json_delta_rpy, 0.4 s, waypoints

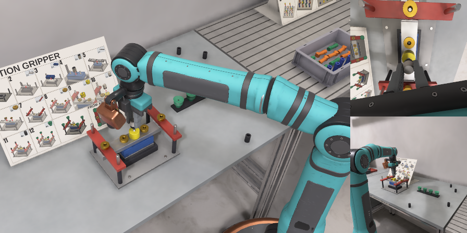R 543 266 154, 0 0 -100, -97 -25 0, 21. Base. Camera -172 696 1031, 54 -45 -72, -60 -80 4

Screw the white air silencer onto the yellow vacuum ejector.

{"arm": {"position": {"x": -0.2, "y": -0.8, "z": -5.8}, "rotation": {"roll": -0.2, "pitch": -0.3, "yaw": 0.0}, "grip": 0.12}}
